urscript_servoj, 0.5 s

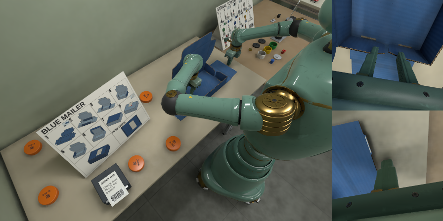R joints 67 50 -83 91 96 -89 68, 477 -292 15, 0 0 -100, 3 -100 0, 0. L joints 77 31 -90 98 103 -99 10, 460 126 69, 0 0 -100, -100 -4 0, 36. Torso joints 337. Base. Camera 55 664 868, 41 -37 -83, -67 -74 1
servoj([1.1639, 0.8675, -1.4435, 1.5957, 1.6760, -1.5515, 1.1783]) # right
rq_move(255) # right
servoj([1.3514, 0.5451, -1.5685, 1.7056, 1.7948, -1.7361, 0.1828]) # left
rq_move(171) # left
set_torso([0.337])
set_base([0.000, 0.000, 0.0000])

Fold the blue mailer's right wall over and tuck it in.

servoj([1.2125, 0.8620, -1.4282, 1.6551, 1.7603, -1.6063, 1.2428]) # right
servoj([1.3297, 0.5431, -1.5690, 1.6889, 1.7670, -1.7162, 0.1628]) # left
set_base([0.000, 0.000, -0.0002])
